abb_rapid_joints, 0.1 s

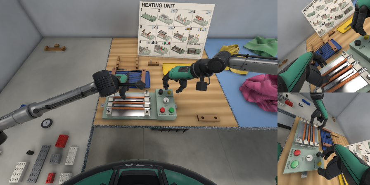R joints 90 63 -110 111 89 -32 -15, 440 -155 900, 0 0 -100, 51 86 0, 35, tips 15 22 125, 24 72 125, 7 72 125, -10 40 66, -22 39 59. L joints 41 41 -65 120 19 -78 67, 428 63 885, 0 -6 -100, -100 7 0, 32, tips 15 -23 124, 24 -71 126, 6 -71 126, -10 -40 66, -21 -39 60. Torso joints 318. Base. Head 0 52. Camera 98 -1 1363, 57 0 -82, 0 -100 0
T_ROB_R: MoveAbsJ [89.5,62.5,-110.3,110.7,89.5,-32.4,-15.4], vmax, fine, tool0;
T_ROB_R: g_MoveTo 34.9;
T_ROB_R: Set_thumb [15.1,22.0,124.7];
T_ROB_R: Set_index [23.9,72.0,125.1];
T_ROB_R: Set_middle [6.6,71.8,125.1];
T_ROB_R: Set_ring [-9.9,40.2,66.0];
T_ROB_R: Set_little [-21.7,38.9,59.4];
T_ROB_L: MoveAbsJ [41.2,41.1,-65.3,120.0,19.1,-77.6,67.0], vmax, fine, tool0;
T_ROB_L: g_MoveTo 32.4;
T_ROB_L: Set_thumb [14.7,-23.2,124.4];
T_ROB_L: Set_index [23.5,-70.5,125.8];
T_ROB_L: Set_middle [6.3,-70.7,125.7];
T_ROB_L: Set_ring [-9.6,-40.4,65.9];
T_ROB_L: Set_little [-21.0,-39.2,59.7];
Set_torso [317.6];
Set_base [0.0,0.0,0.0];
Set_head [-0.1,52.1];

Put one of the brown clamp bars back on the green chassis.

T_ROB_R: MoveAbsJ [90.0,56.5,-111.0,105.6,93.8,-31.8,-19.1], vmax, fine, tool0;
T_ROB_R: g_MoveTo 38.1;
T_ROB_R: Set_thumb [15.2,20.1,124.6];
T_ROB_R: Set_index [24.2,73.5,125.1];
T_ROB_R: Set_middle [6.5,73.4,125.1];
T_ROB_R: Set_ring [-10.1,40.6,65.2];
T_ROB_R: Set_little [-21.5,38.8,59.4];
T_ROB_L: MoveAbsJ [45.7,46.3,-64.3,116.3,31.6,-65.9,50.5], vmax, fine, tool0;
T_ROB_L: g_MoveTo 38.3;
T_ROB_L: Set_thumb [14.8,-20.1,124.4];
T_ROB_L: Set_index [23.5,-73.3,125.8];
T_ROB_L: Set_middle [6.2,-73.5,125.6];
T_ROB_L: Set_ring [-9.7,-40.6,65.8];
T_ROB_L: Set_little [-21.3,-39.6,59.4];
